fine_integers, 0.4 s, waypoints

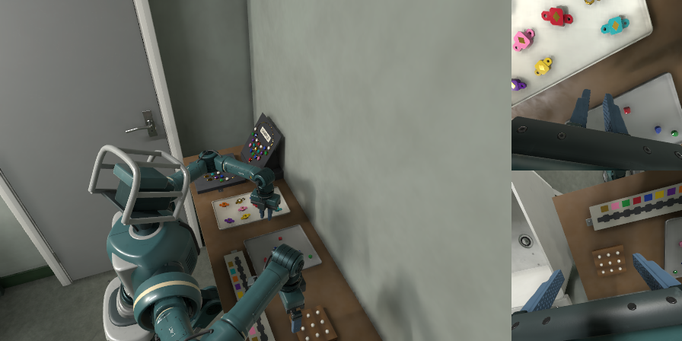R 353 -326 237, 0 0 -100, 0 100 0, 110. L 461 169 66, 0 0 -100, 74 -68 0, 22. Base. Camera 157 -792 1124, 21 75 -63, 95 -31 -5
35324,-32560,23685,1,31413,-12,11000,46111,16865,6639,-28744,-12637,46,2183,0,0,0

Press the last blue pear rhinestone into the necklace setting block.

35316,-32564,23678,2,31416,7,11000,51992,2850,6180,-26855,-16400,74,2183,-7,18,1
